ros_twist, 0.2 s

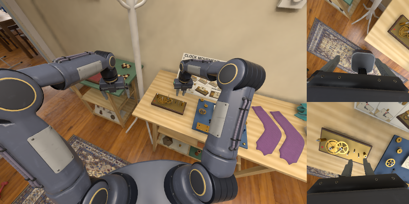R 566 -253 146, 1 0 -100, -8 -100 0, 32. L 496 142 250, 0 0 -100, 0 -100 0, 110. Base. Camera 50 -10 736, 62 -7 -78, -11 -99 0

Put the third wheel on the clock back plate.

right_twist: {linear: {x: -0.115, y: -0.207, z: -0.004}, angular: {x: 0.03, y: -0.01, z: -0.02}}
right_gripper: {position: 0.032}
left_twist: {linear: {x: 0.000, y: 0.000, z: 0.000}, angular: {x: 0.00, y: 0.00, z: 0.00}}
left_gripper: {position: 0.110}
cmd_vel: {linear: {x: 0.000, y: 0.000}, angular: {z: 0.00}}
